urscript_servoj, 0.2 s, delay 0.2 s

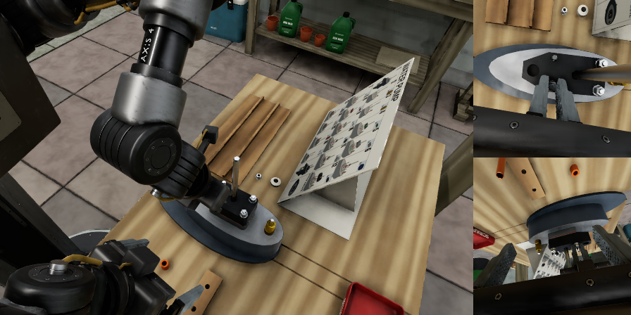R joints 96 27 -93 122 -53 -9 111, 469 -9 992, 17 56 -81, -96 29 0, 110. L joints 116 1 -126 113 -74 11 86, 473 172 946, 12 42 -90, 96 -28 -1, 12. Torso joints 716. Base. Camera 602 -128 1468, -18 61 -77, 94 34 5
servoj([1.6754, 0.4672, -1.6272, 2.1254, -0.9272, -0.1600, 1.9295]) # right
rq_move(0) # right
servoj([2.0172, 0.0098, -2.2061, 1.9645, -1.2977, 0.1923, 1.5064]) # left
rq_move(227) # left
set_torso([0.716])
set_base([0.000, 0.000, 0.0000])

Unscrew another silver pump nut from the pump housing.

servoj([1.6754, 0.4687, -1.6269, 2.1249, -0.9266, -0.1585, 1.9280]) # right
servoj([2.0225, -0.0099, -2.2296, 1.9197, -1.2830, 0.2493, 1.5752]) # left
rq_move(255) # left
set_base([0.000, 0.000, -0.0004])
